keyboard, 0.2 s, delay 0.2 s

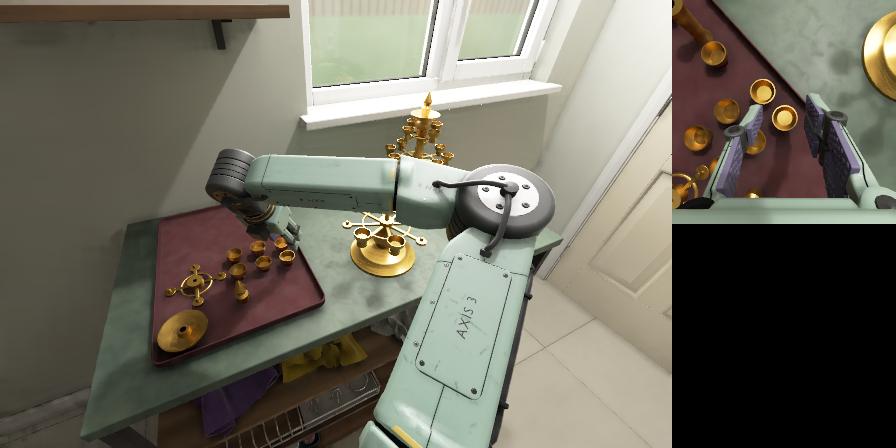R -122 426 493, 14 88 46, 96 0 -29, 47. Base. Camera 520, 0 62 79, 100 0 0

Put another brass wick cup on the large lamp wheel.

> f19
